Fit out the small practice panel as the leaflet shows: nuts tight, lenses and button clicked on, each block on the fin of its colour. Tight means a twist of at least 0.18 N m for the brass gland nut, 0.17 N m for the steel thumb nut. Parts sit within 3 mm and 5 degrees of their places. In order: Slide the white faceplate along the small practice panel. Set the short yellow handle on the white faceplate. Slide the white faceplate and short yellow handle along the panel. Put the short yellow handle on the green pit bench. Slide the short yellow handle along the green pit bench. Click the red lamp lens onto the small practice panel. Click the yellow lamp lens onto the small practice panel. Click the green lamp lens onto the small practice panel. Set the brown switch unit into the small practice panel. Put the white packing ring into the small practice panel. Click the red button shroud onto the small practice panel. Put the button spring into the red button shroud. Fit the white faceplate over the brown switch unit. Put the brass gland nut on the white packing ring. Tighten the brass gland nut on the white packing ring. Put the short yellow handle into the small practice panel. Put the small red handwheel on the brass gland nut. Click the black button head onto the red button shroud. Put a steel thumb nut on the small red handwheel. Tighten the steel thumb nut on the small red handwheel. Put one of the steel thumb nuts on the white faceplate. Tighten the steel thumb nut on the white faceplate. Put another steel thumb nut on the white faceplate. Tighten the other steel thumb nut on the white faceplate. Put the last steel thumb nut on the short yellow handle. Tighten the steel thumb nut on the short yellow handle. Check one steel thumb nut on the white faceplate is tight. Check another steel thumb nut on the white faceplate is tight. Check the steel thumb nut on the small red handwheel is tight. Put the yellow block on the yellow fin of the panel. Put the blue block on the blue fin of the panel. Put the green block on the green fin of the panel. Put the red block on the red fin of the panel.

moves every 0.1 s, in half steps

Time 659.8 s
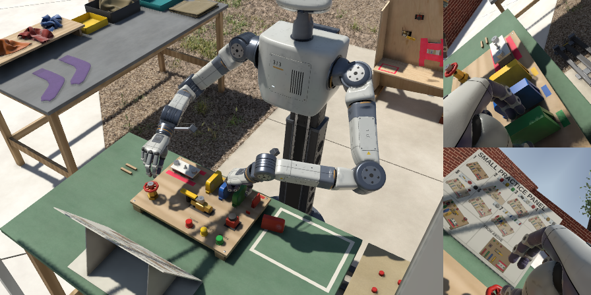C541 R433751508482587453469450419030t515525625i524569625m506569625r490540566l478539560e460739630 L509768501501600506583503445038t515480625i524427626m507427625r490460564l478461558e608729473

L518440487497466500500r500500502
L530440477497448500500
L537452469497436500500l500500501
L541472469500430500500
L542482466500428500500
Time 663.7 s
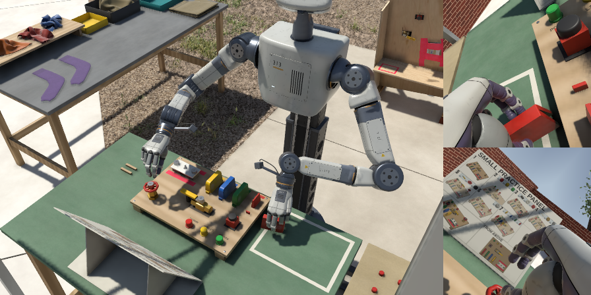C541 R433751508482587453469450419030t515525625i524569625m506569625r490540566l478539560e460740630 L538782475500600500533500594029t515476625i524433626m507431625r490460566l479461560e629741487

Lt500495500i500507500m500505500
Lt500495500i500507500m500505500
Lt500495500i500507499m500505500
Lt500500499i500503499m500505500
Lt500500499m500505500
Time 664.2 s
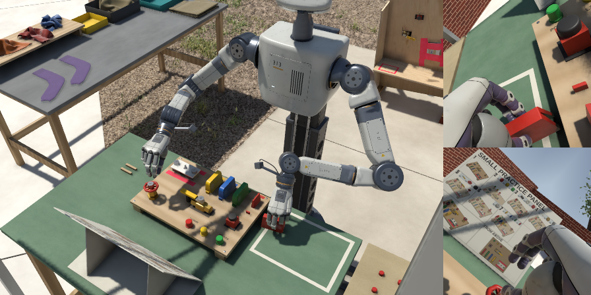C541 R433751508482587453469450419030t515525625i524569625m506569625r490540566l478539560e460740630 L538782475500600500533500594018t515472625i524440626m507438625r490460566l479461560e629741487

L500498500t501496499i499503499m500501500
L500492500t501490498i499504499m500500499r500500499l500500499
L500480500t501486497i499506498m500502498r500500497l501500497
L499468498t501486497i499507498m499505498
L497460500m499506498r500500497l501499497
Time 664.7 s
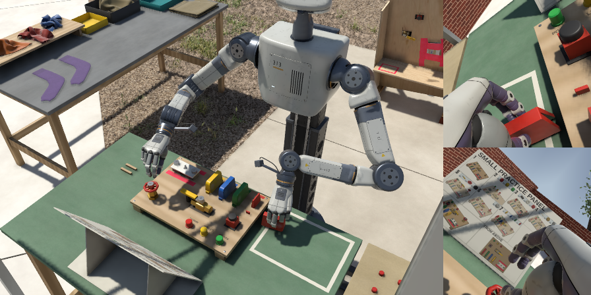C541 R433751508482587453469450419030t515525625i524569625m506569625r490540566l478539560e460740630 L538778475500600500533500594016t514470624i524440626m507438625r490460563l479461557e629740486

L500454500r500500497l501500497
L500462500i499508498l500500498
L500478500r500500497l500500498
hold
Lr500499497l500499498
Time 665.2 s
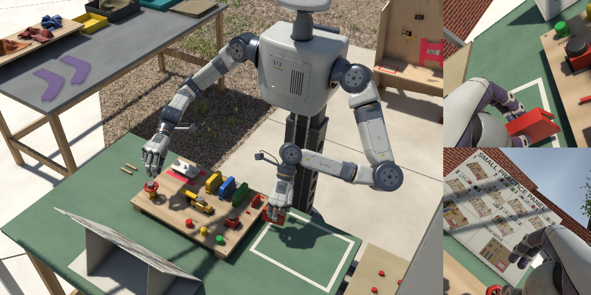C541 R433751508482587453469450419030t515525625i524569625m506569625r490540566l478539560e460740630 L538771475500600500533500594016t514470625i524440626m506439625r490460559l479461554e627739484

hold
L500498500
L498484501500502500500r500499499l500499499
L494468502498510501500
L486456511498532501500e506472478
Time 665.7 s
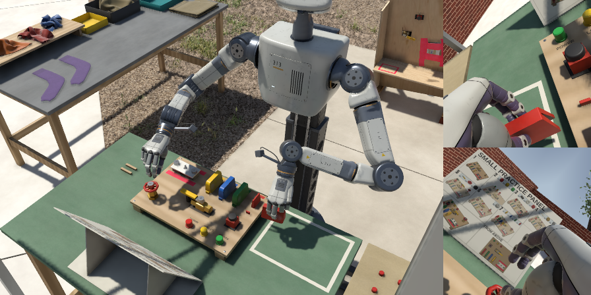C541 R433751508482587453469450419030t515525625i524569625m506569625r490540566l478539560e460740630 L537767475499600500538501593016t514470625i524440626m506439625r490459557l478459552e627738483

L482456519500552500500r499499499l500499499e517462472
L479462526500566500500e524458472
L478472524501570502500
L477478523501572502500t502487496r500499499
L475482524501574502500
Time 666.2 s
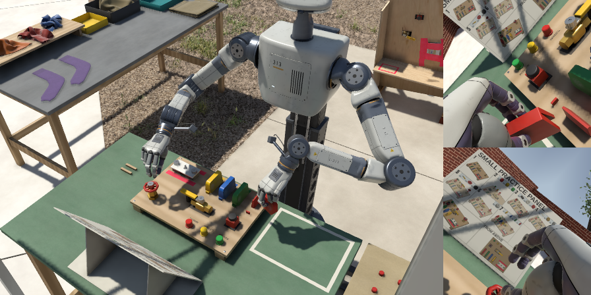C541 R433751508482587453469450419030t515525625i524569625m506569625r490540566l478539560e460739630 L531759481499600500582501558016t514470625i524440626m506439625r490458556l478458551e632729477

L477486525501572502500
L477488525502572503500
L478490524502572503500
L477492523502572503500
L477494523501572502500
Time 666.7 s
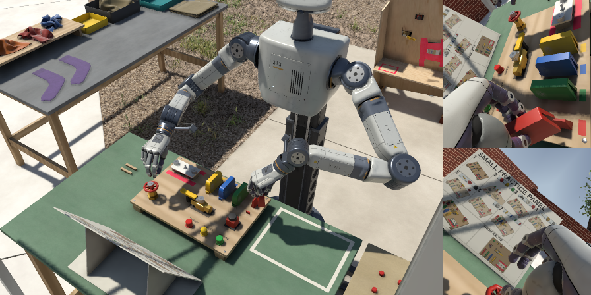C541 R433751508482587453469450419030t515525625i524569625m506569625r490540566l478539560e460739630 L526757487498600502600502499015t514470624i524440626m506439625r490457556l478458551e632722472

L475496524501572502500
L477502523501568502500
L480508520503560500500
L486516515503542500500
L492520509501524502500
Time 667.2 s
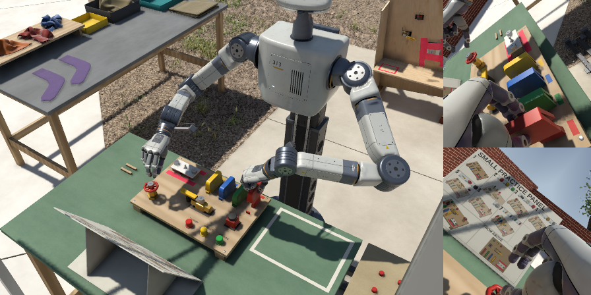C541 R433752508482587453469450419030t515525625i524569625m506569625r490540566l478539560e460739630 L521759492499600504588503453015t514470624i524440626m506439625r490457556l478458551e623720469

L497516502
L500506500500502500500
hold
L500500500
hold
L501504502
L501508502503500500500
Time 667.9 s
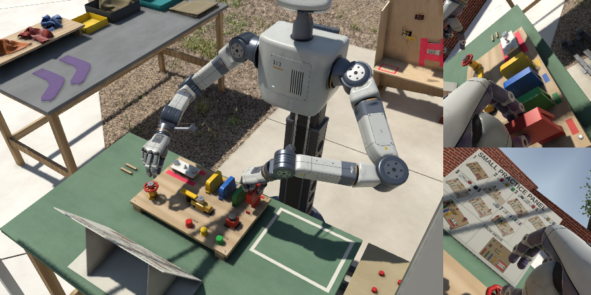C541 R433751508482587453469450419030t515525625i524569625m506569625r490540566l478539560e460739630 L521760493499600503587503451015t514470624i524440626m506439625r490457556l478458551e622721470

L501516502
L500522500
L500526500
L502526499t502488497i498508497m500505497
L502526499
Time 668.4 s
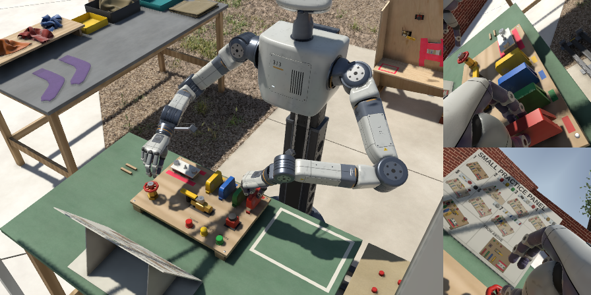C541 R433751508482587453469450419030t515525625i524569625m506569625r490540566l478539560e460739630 L521766493499600505587503451015t514469624i524441626m506439625r490457556l478458551e622723471

L502524499
L499520498
L499518498
L500514500
L500512500
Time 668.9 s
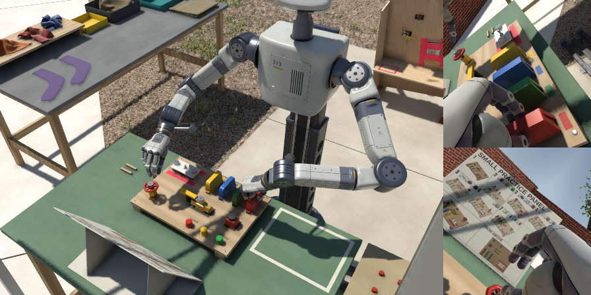C541 R433751508482587453469450419030t515525625i524569625m506569625r490540566l478539560e460739630 L521770493498600505587504451015t514469624i524441626m506439624r490457556l478458551e622725472

hold
hold
L502510499
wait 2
R500482503 Lt501494499i499504499m500502500
R497464512 L502506499t501500500i500501500m500501500
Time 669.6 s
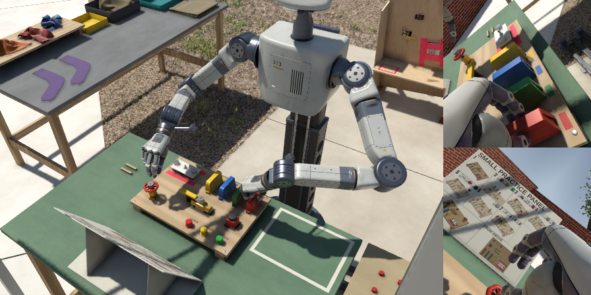C541 R433751509482587453469450419030t515525625i524569625m506569625r490540566l478539560e460739630 L521770493498600504587504451015t514470624i524441626m506439624r490457556l478458551e622725472

R486444541 L502494499t500502500i500498500m500498500
R479438569 L504476499t500504500i500496500m500496500
R475440587 L507444500t500506500i500490500m500492500r500501502l500501501e506472485
R479448589 L514418499t500504500i500491500r500503503l501503503
R484466568 L526408495i500495500m500497501r500502506l500501504
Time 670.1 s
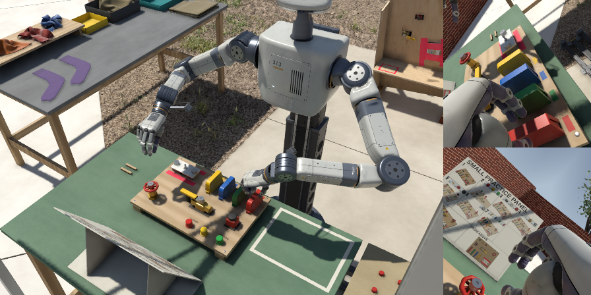C541 R428737525482586453469450419030t515525625i524569625m506569625r490540566l478539560e455723647 L522761492498600505587504451029t514476625i524432626m506432625r490459558l478460552e624720470

R490480540 L537412492t501500500m500499501r500501504l500501503
R493492518 L546414488r500500503l500499504
L550422487r500500502l501501504
L555430486r500500502l501501504
L552440488r500500502
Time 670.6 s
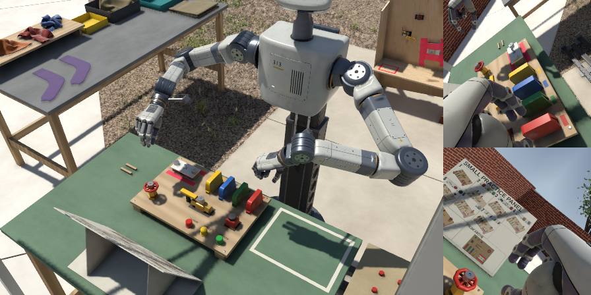C541 R427734530482587453469450419030t515525625i524569625m506569625r490540566l478539560e455717653 L533740490498600504587504451030t515476625i524431626m506431625r490460563l479461558e633710467

L541456491r500500502
L526472495r500500502
L513488498
hold
L500500500
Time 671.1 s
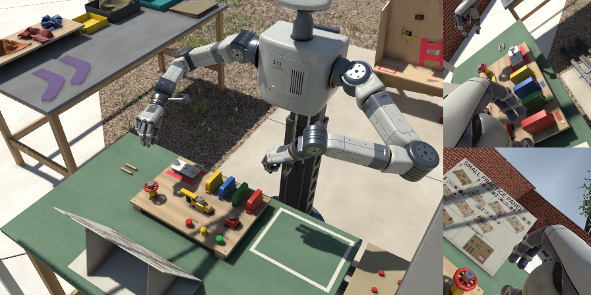C541 R427734530482587453469450419030t515525625i524569625m506569625r490540566l478539560e455717653 L540733489499600505587503451030t515476625i524431626m506431625r490460565l479461560e639706468

hold
hold
hold
hold
hold
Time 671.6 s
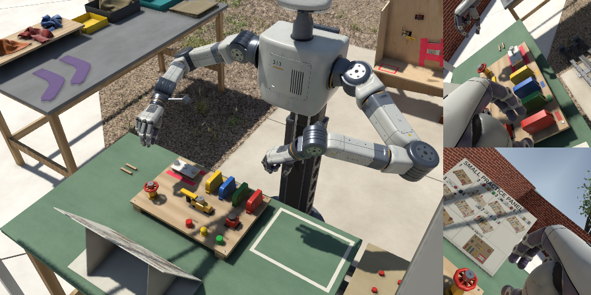C541 R427734530482587453469450419030t515525625i524569625m506569625r490540566l478539560e455717653 L540733489499600505587503451030t515476625i524431626m506431625r490460566l479461560e639706468

hold
hold
hold
hold
hold
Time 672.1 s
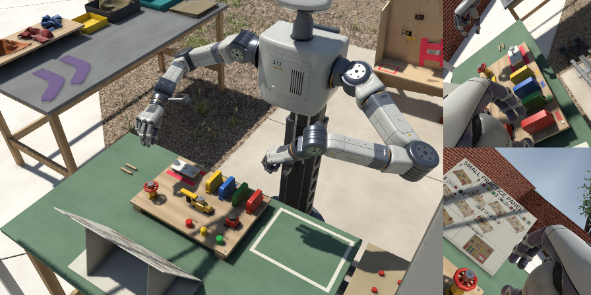C541 R427734530482587453469450419030t515525625i524569625m506569625r490540566l478539560e455717653 L540733489499600505587503451030t515476625i524431626m506431625r490460566l479461560e639706468

done
